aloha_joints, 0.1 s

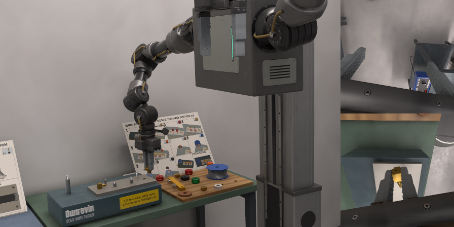R joints 35 77 -90 122 -45 -36 101, 221 -438 903, 0 0 -100, -33 94 0, 15. L joints -13 136 17 108 -72 42 127, 411 481 1386, 0 0 -100, 0 100 0, 110. Torso joints 935. Base. Camera 849 1226 1417, -40 -90 -17, -91 41 -5
[-0.224, 2.375, 0.290, 1.879, -1.257, 0.726, 2.214, 1.00, 0.617, 1.342, -1.575, 2.136, -0.783, -0.622, 1.762, 0.14, 0.935, 0.000, 0.000, 0.000]

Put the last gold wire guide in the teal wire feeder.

[-0.223, 2.375, 0.290, 1.880, -1.258, 0.726, 2.214, 1.00, 0.641, 1.300, -1.547, 2.096, -0.840, -0.600, 1.972, 0.00, 0.935, 0.000, 0.000, 0.000]
